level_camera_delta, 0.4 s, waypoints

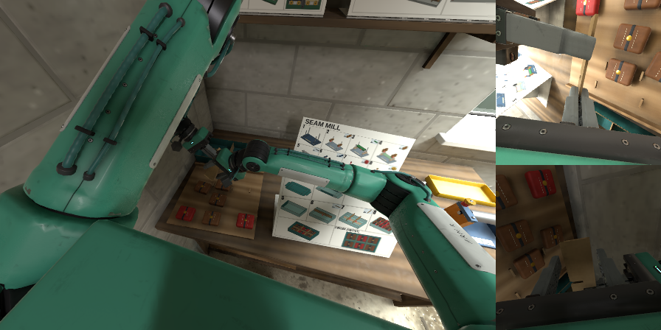R -127 470 381, -73 64 25, -62 -77 15, 52. L -125 469 451, 63 77 -15, -74 64 18, 2. Base. Head 17 49. Camera 1532, 0 75 66, 100 0 0

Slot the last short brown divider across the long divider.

R504496498500500500500 L500500499500500500498 E501500
